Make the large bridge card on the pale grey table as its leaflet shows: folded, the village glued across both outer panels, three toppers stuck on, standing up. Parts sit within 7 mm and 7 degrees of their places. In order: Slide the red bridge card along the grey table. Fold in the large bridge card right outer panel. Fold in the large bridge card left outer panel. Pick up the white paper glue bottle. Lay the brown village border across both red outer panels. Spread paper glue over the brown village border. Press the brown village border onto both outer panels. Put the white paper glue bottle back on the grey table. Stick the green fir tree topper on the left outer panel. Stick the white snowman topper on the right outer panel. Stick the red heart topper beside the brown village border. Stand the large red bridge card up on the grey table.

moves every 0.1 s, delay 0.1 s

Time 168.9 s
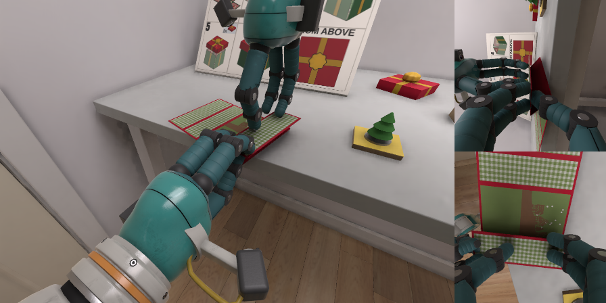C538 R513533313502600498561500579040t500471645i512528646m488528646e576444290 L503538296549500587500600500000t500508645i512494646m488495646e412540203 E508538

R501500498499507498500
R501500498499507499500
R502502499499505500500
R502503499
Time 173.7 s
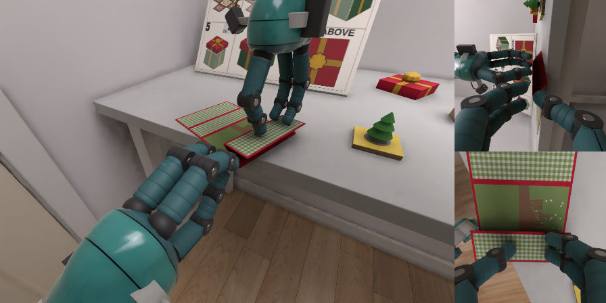C538 R515535311504600496570500572036t500473645i512526646m488526647e577445290 L497538287549500587500600500006t500512645i512489646m488488646e407535194 E508538

R499502502498500498500m500504500
R499503502497500498500t500499500m500501500
R499503502497500498500m500499500
R498502502498500497500
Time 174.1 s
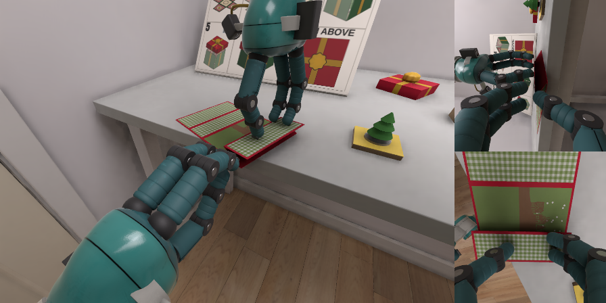C538 R515536311508599491570501572041t500471646i512528647m488530647e573447291 L497538287549500587500600500006t500512645i512489646m488488646e407535194 E508538

R498502501498500497500m500498500
R499502501498500498500
R500502501498500499500
R500501501498500499500
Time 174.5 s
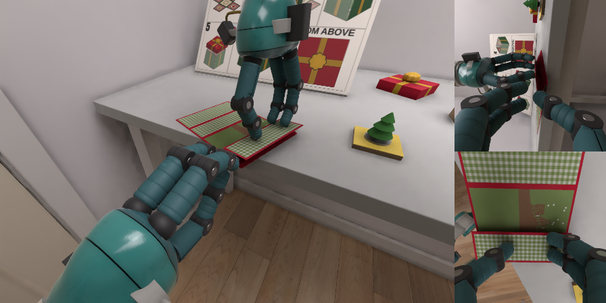C538 R514537312511599488570501571040t500471646i512528647m488528647e571448292 L497538287549500587500600500006t500512645i512489646m488488646e407535194 E508538

hold
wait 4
Rm500501500
hold
hold
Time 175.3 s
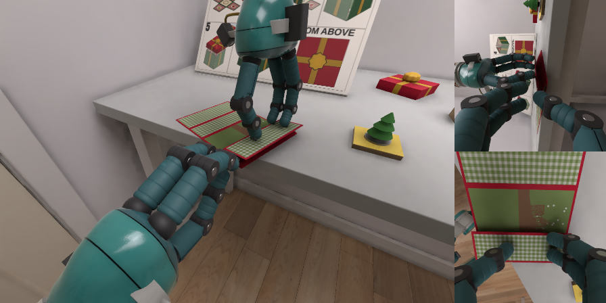C538 R514537312512599487570501572040t500471646i512528647m488528647e570448292 L497538287549500587500600500006t500512645i512489646m488488646e407535194 E508538

R500501500
hold
R500502500
hold
hold
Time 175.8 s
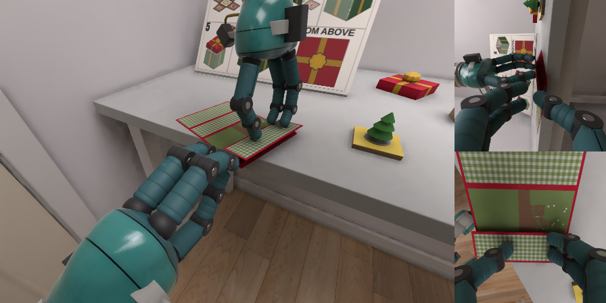C538 R514537312512599487570501572040t500471646i512528647m488528647e570449292 L497538287549500587500600500006t500512645i512489646m488488646e407535194 E508538

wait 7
Rm500500501
hold
hold
hold
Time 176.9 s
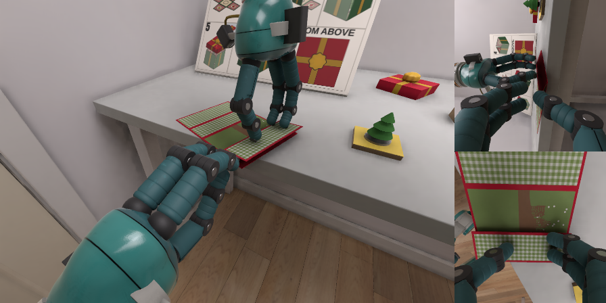C538 R514537312511599487570501572040t500471646i512528647m488528647e570449292 L497538287549500587500600500006t500512645i512489646m488488646e407535194 E508538

Rm500500499
hold
R500499500
R500497500e499495499
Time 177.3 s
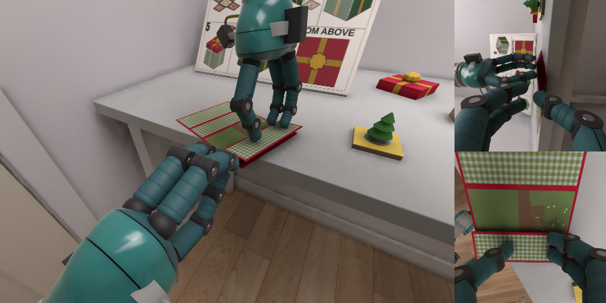C538 R514537312512599487570501572040t500471646i512528647m488528646e570449292 L497538287549500587500600500006t500512645i512489646m488488646e407535194 E508538

R501496499501500501500
R501496498502500501500
R502496497502500501500
R503494497502500501500
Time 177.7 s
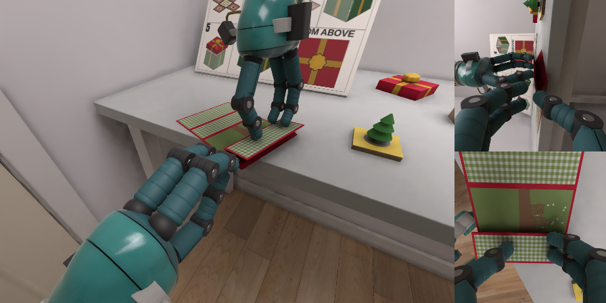C538 R515536311510599489570501572040t500471646i512528647m488528646e571446291 L498538287549500587500600500006t500512645i512489646m488488646e407535194 E508538

R503493497502500502500
R503494496502500502500
R504495495503500503500
R505495494503500503500
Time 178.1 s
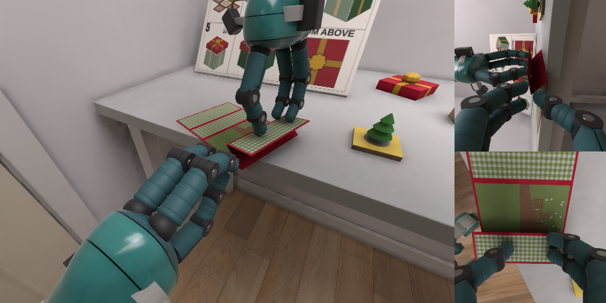C538 R516533310508599492570500572040t500471646i512528647m488528646e576444290 L497538287549500587500600500006t500512645i512489646m488488646e407535194 E508538

R505495494
R505497494502500502500
R506497494503500502500
R506498494503500502500
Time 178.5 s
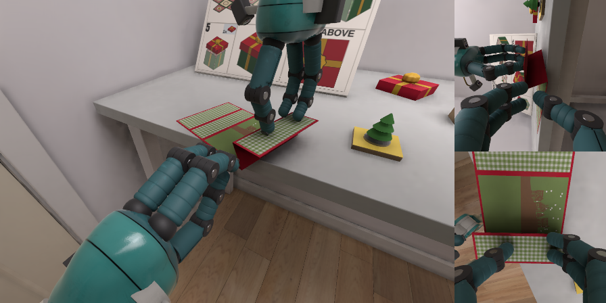C538 R518532307504600496570500571040t500471646i512528646m488528646e581441288 L497538287549500587500600500006t500512645i512489646m488488646e407535194 E508538

R505499494502500502500
R505500494501500502500
R504500495502500502500
R503499496
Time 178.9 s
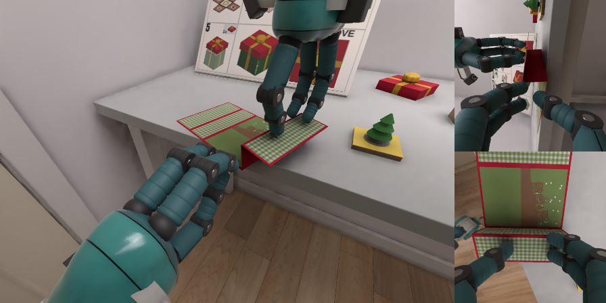C538 R520531305501600499570500572040t500471646i512528646m488528646e584440286 L497538287549500587500600500006t500512645i512489646m488488646e407535194 E508538

R502497499
R500496500
R500495500
R500495500
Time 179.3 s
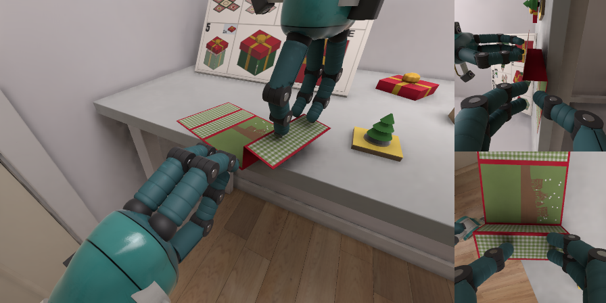C538 R521530304500600501570499571040t500471646i512528647m488528646e586440285 L497538287549500587500600500006t500512645i512489646m488488646e407535194 E508538

R500495500
hold
hold
hold
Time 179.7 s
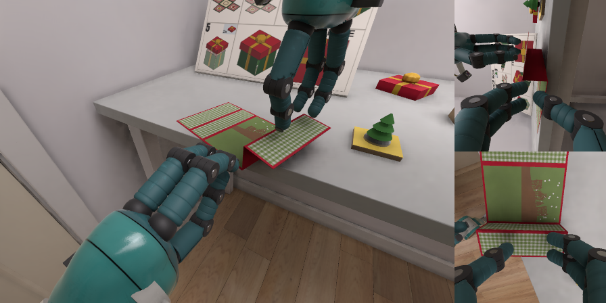C538 R521528304500600500570499571040t500471646i512528647m488528646e586439285 L497538287549500587500600500006t500512645i512489646m488488646e407535194 E508538

R498499502
R496500505500501500500
R494500508
R493501510500502500500
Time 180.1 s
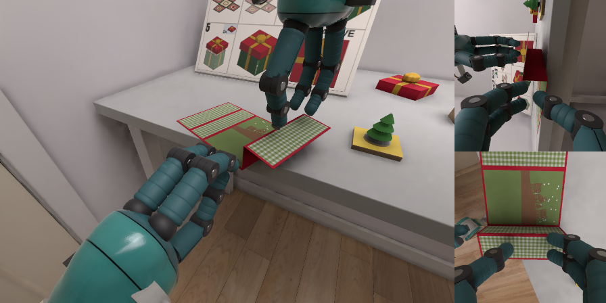C538 R519528306500600500571499571040t500471646i512528647m488528646e584439286 L497538287549500587500600500006t500512645i512489646m488488646e407535194 E508538

R491501511500502500500e489500504
R491502511500502500500
R492502511500502500500
R493502510500502500500
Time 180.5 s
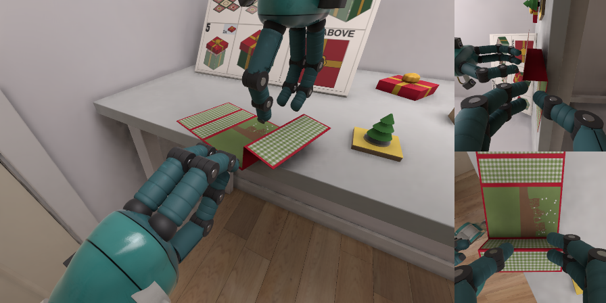C538 R516529311501600500573500569040t500471646i512528647m488528646e580440288 L497538287549500587500600500006t500512645i512489646m488488646e407535194 E508538

R494502507500502501500
R496504505500502501500
R497507504
R497510503
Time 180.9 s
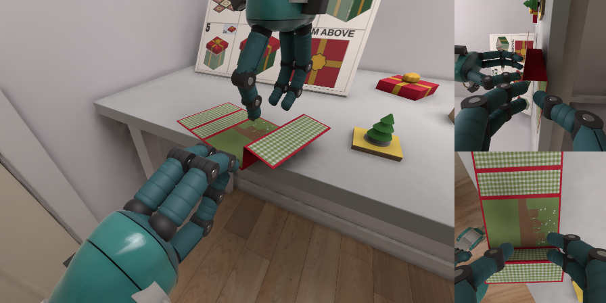C538 R514531313500600500575500567040t500471646i512528647m488528646e578442289 L497538287549500587500600500006t500512645i512489646m488488646e407535194 E508538

R498513503
R499515503
R499515501
R500513499
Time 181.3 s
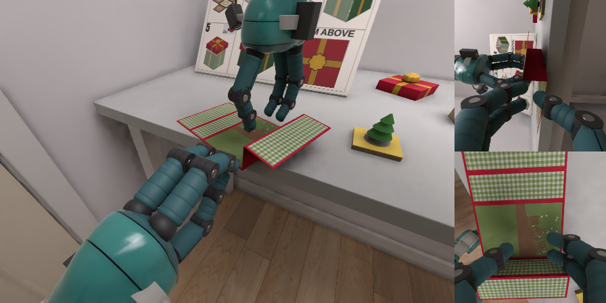C538 R513536314500600500574500567040t500471646i512528647m488528646e576445290 L497538287549500587500600500006t500512645i512489646m488488646e407535194 E508538

R500511500
R500510500
R501508500
R501505500
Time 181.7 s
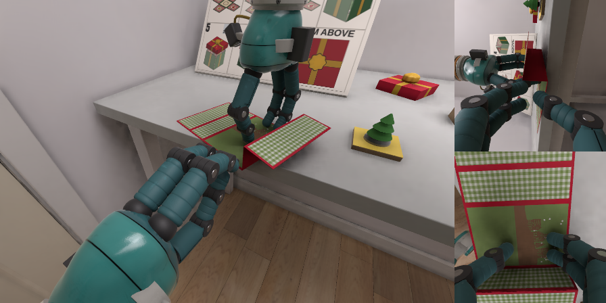C538 R513541314500600500574500567040t500471646i512528646m488528646e576449291 L497538287549500587500600500006t500512645i512489646m488488646e407535194 E508538

R500503500
hold
Rm500500501
hold
L499500501t500505500i500494500m500495500
L497501502t500509500i500491500m500492500
R499504500500499500500i500501501m500501501 L495502503m500492500
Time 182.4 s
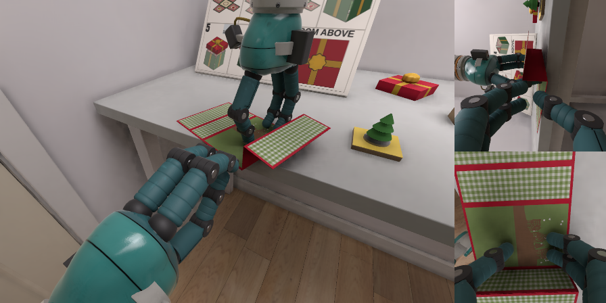C538 R513541314500600500574500567040t500471645i512528646m488528646e576449291 L497538287549500587500600500008t500513645i512488646m488488646e407535194 E508538

R498504500500497500500 L492502505
R497504500500496500500e496499501 L490502507
R496504501500495500500 L487503509
R496504501499494500500 L485504510
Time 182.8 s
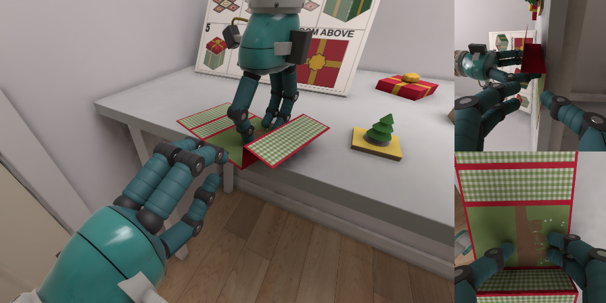C538 R512541314500600501572499569040t500471645i512528647m488528647e574448291 L494539289549500587500600500023t500521645i512481646m488480646e404535195 E508538

R496504500499494500500 L484504510
R495504500500494501500t500499500 L485504509e487496508
R495504500499494501500t500498500 L485504509
R495504500499494500500 L484504510
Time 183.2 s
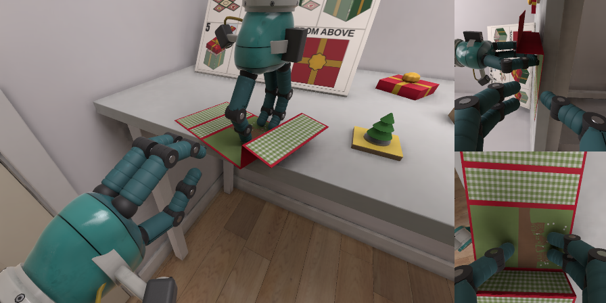C538 R511541315500600501566499575040t500472645i512529647m488528647e573449291 L487541293550500587500600500024t500521645i512480646m488480646e397532199 E508538

R495504500499494500500 L484503510
R495504499499494501500 L484503510
R496504499499495501500t500500501 L485503510
R496504499499495501500i500499500 L486503511
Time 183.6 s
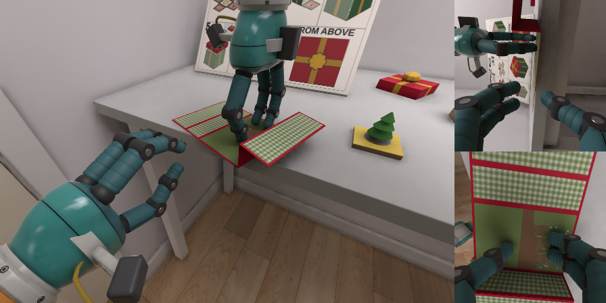C538 R509540315501600501560499580041t500470645i512529647m488528647e571449292 L480542297549500587500600500024t500521645i512480646m488480646e392529202 E508538

R495504500499494501500 L486504511
R495504500499494500500m500500499 L485504512
R496504500499495500500t500499500 L486503512
R496504500500496501500 L486503512
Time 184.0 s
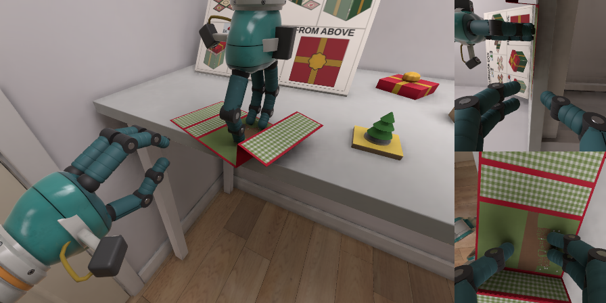C538 R507540315501600500553499585039t500472646i512528647m488528647e570450292 L474544302550500587500600500024t500521645i512480646m488480646e388527205 E508538

R497504500500496501500 L488503511
L489502510
R498504499 L492501507
Rt500498500 L494501505
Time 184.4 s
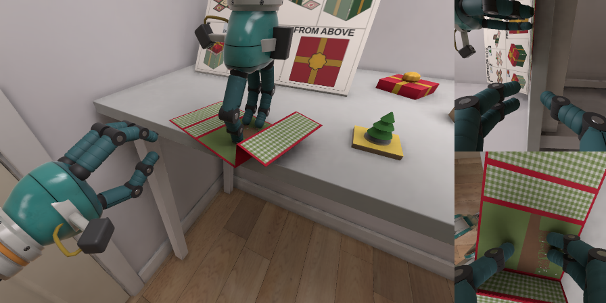C538 R507540315500600500550500587039t500472645i512528646m488528646e570450292 L469544306550500587500600500024t500521645i512480646m488480646e385525208 E508538

hold
hold
Rm500500501
Rt500498501
Rt500497501
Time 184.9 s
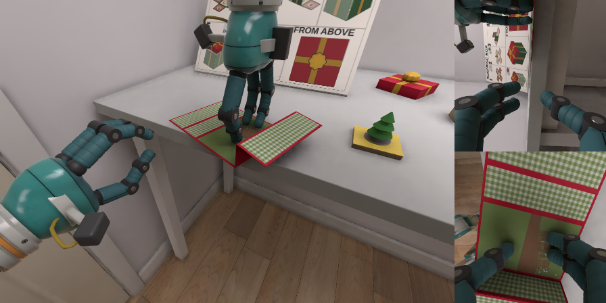C538 R507540315500600501550499587040t500471645i512528646m488528646e570450292 L468545307549500587500600500024t500521645i512480646m488480646e384525209 E508538

R499504498499499500500
R498504497i500501500
R497504495
R497504493
R497504491m500498500
R497504490
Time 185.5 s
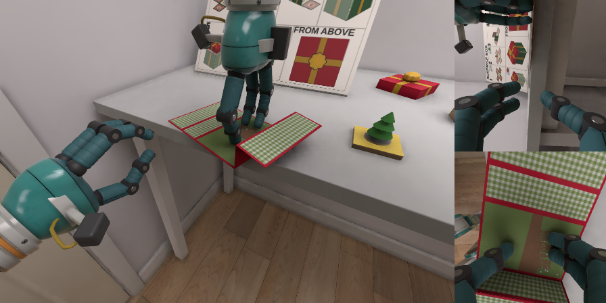C538 R506540314500600501549499587042t500471645i512529646m488530647e570450292 L467545307549500587500600500024t500521645i512480646m488480646e384525209 E508538

R496504490t500498501i500499500m500497500
R496504491m500497500
R497504490e496498500
R497504490t500497501m500497500
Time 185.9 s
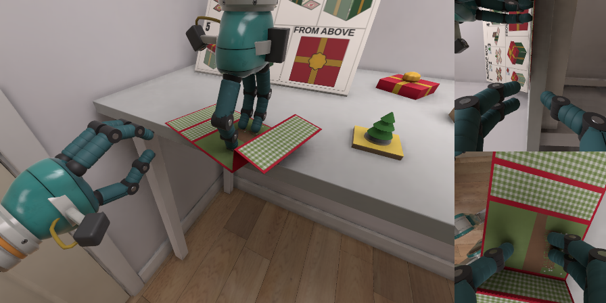C538 R504540311500600501549499587040t500471645i512528646m488529647e569449292 L468545307549500587500600500024t500521645i512480646m488480646e384525209 E508538

R497504491m500497500
R498504492m500497500
R498504494
R499504495
